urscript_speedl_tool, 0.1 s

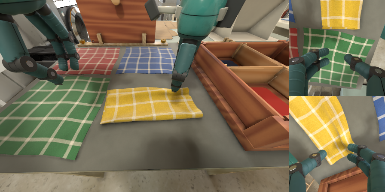R 79 137 180, 0 100 0, 40 0 92, 42, tips 0 -30 145, 12 29 146, -12 29 146. L -162 106 164, 0 100 0, 8 0 -100, 30, tips 0 24 144, 12 -23 146, -12 -23 145. Base. Head 0 48. Camera 217, 0 74 67, 100 0 0

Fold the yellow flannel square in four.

speedl(in_tool([0.031, -0.036, 0.012, 0.03, 0.01, 0.66]), a=5) # right
rq_move(165) # right
set_thumb([0.000, 0.000, 0.000]) # right
set_index([0.000, 0.000, 0.000]) # right
set_middle([0.000, -0.005, -0.011]) # right
speedl(in_tool([-0.115, -0.006, 0.001, 0.00, 0.00, 0.00]), a=5) # left
rq_move(195) # left
set_thumb([0.000, 0.102, 0.023]) # left
set_index([0.000, -0.070, 0.016]) # left
set_middle([0.000, -0.070, 0.016]) # left
set_base([0.000, 0.000, 0.00])
set_head([0.00, 0.00])
